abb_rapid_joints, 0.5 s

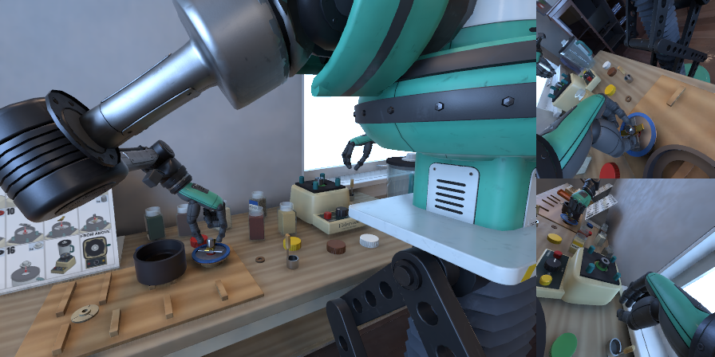R joints -61 139 14 78 -148 -45 -119, 540 -271 150, 12 24 -96, 42 87 26, 10, tips 15 35 124, 21 59 125, 4 60 125, -12 60 122, -27 62 109. L joints 21 60 -31 94 98 -84 -91, 371 289 63, -1 1 -100, 27 96 0, 16, tips 15 -25 124, 16 -68 126, 6 -43 74, -10 -40 66, -21 -39 60. Torso joints 336. Base. Camera -214 372 343, 90 -36 -24, -38 -92 -3
T_ROB_R: MoveAbsJ [-60.7,139.2,14.0,77.6,-148.1,-45.2,-119.1], vmax, fine, tool0;
T_ROB_R: g_MoveTo 9.6;
T_ROB_R: Set_thumb [15.2,34.7,124.4];
T_ROB_R: Set_index [20.8,59.0,125.3];
T_ROB_R: Set_middle [3.8,59.6,125.3];
T_ROB_R: Set_ring [-12.3,59.8,122.0];
T_ROB_R: Set_little [-27.2,61.6,109.2];
T_ROB_L: MoveAbsJ [21.5,59.6,-30.9,94.3,97.6,-83.6,-90.5], vmax, fine, tool0;
T_ROB_L: g_MoveTo 15.5;
T_ROB_L: Set_thumb [14.7,-25.2,124.2];
T_ROB_L: Set_index [15.5,-68.1,125.6];
T_ROB_L: Set_middle [6.3,-43.4,73.8];
T_ROB_L: Set_ring [-9.6,-40.5,65.7];
T_ROB_L: Set_little [-21.3,-39.1,59.6];
Set_torso [335.5];
Set_base [0.0,0.0,0.0];

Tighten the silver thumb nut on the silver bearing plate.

T_ROB_R: g_MoveTo 9.8;
T_ROB_R: Set_thumb [15.1,34.7,124.5];
T_ROB_R: Set_index [20.8,59.1,125.0];
T_ROB_R: Set_middle [3.8,59.4,125.0];
T_ROB_R: Set_ring [-12.4,59.8,122.1];
T_ROB_R: Set_little [-27.3,61.5,109.2];
T_ROB_L: MoveAbsJ [6.0,69.3,-22.9,104.9,98.9,-59.6,-66.8], vmax, fine, tool0;
T_ROB_L: g_MoveTo 15.4;
T_ROB_L: Set_thumb [14.9,-25.2,124.2];
T_ROB_L: Set_index [15.1,-67.4,125.5];
T_ROB_L: Set_middle [6.2,-43.7,73.6];
T_ROB_L: Set_ring [-9.6,-40.7,64.9];
T_ROB_L: Set_little [-20.9,-38.9,59.5];
